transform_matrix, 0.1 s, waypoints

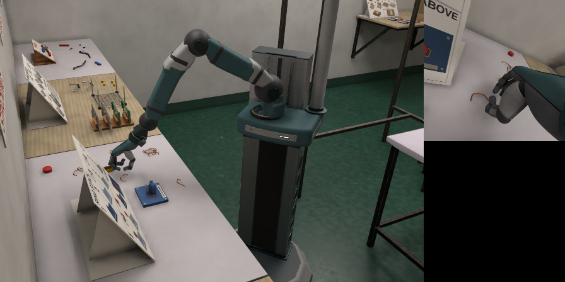R 419 -471 22, 16 9 -98, 35 -93 -3, 2, tips 18 34 106, 18 60 108, 6 44 74. Base. Camera 1541 435 916, -80 -37 -47, -42 91 2
matrix: 0.921 0.355 0.161 0.419 0.344 -0.934 0.091 -0.471 0.183 -0.028 -0.983 0.022; gripper: 0.002; thumb: 0.018 0.034 0.106; index: 0.018 0.060 0.108; middle: 0.006 0.044 0.074
base: 0.000 0.000 0.000

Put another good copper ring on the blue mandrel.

matrix: 0.928 0.290 0.235 0.420 0.281 -0.957 0.071 -0.472 0.246 0.000 -0.969 0.006; gripper: 0.003; index: 0.018 0.058 0.108; middle: 0.007 0.044 0.073
base: 0.000 0.000 -0.001
